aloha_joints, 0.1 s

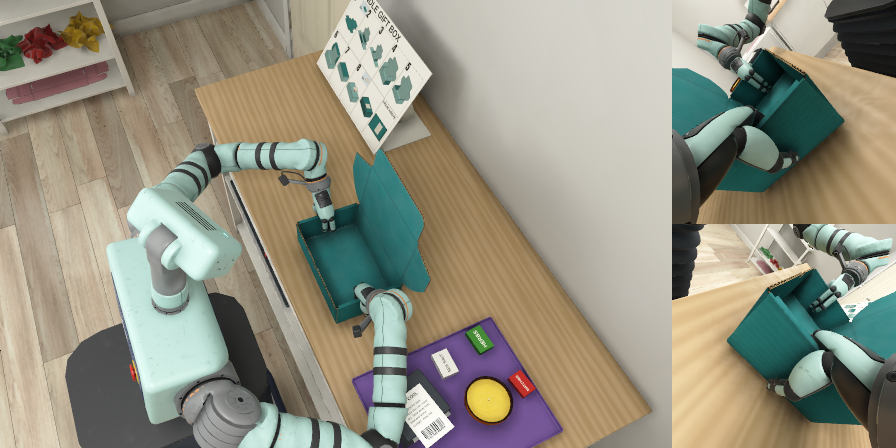R joints 62 43 -46 105 107 -84 -1, 464 -44 867, 0 0 -100, 2 100 0, 5, tips 13 24 104, 18 41 105, 4 41 106. L joints 42 56 -20 106 125 -97 -17, 467 198 881, 0 -5 -100, -4 100 -5, 5, tips 13 -29 104, 18 -46 105, 3 -47 106. Torso joints 193. Base. Camera 149 -568 2202, 22 49 -84, 91 -41 1
[0.731, 0.978, -0.350, 1.853, 2.178, -1.691, -0.295, 0.06, 0.013, -0.029, 0.104, 0.018, -0.046, 0.105, 0.003, -0.047, 0.106, 1.077, 0.745, -0.794, 1.839, 1.868, -1.464, -0.025, 0.06, 0.013, 0.024, 0.104, 0.018, 0.041, 0.105, 0.004, 0.041, 0.106, 0.193, 0.000, 0.000, 0.000]

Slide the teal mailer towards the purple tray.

[0.716, 0.987, -0.338, 1.862, 2.185, -1.689, -0.303, 0.00, 0.014, -0.038, 0.101, 0.017, -0.038, 0.102, 0.004, -0.043, 0.104, 1.081, 0.742, -0.799, 1.849, 1.859, -1.465, -0.009, 0.00, 0.013, 0.033, 0.102, 0.017, 0.038, 0.103, 0.004, 0.035, 0.103, 0.193, 0.005, -0.009, 0.005]
